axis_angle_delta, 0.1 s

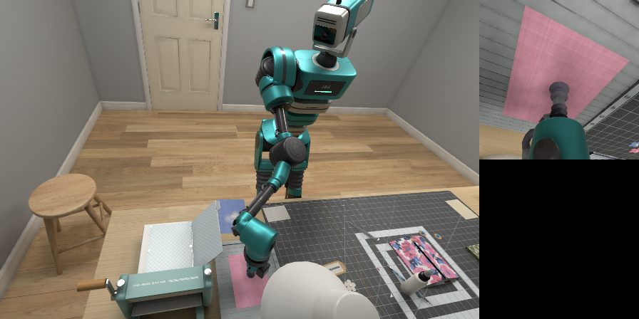R 546 -320 11, 3 0 -100, -62 78 -2, 0. Camera 831 -489 695, -74 22 -63, 18 98 12

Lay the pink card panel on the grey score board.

position: 0.1 0.0 -0.6; rotation: -0.09 -1.00 -0.04 0.1
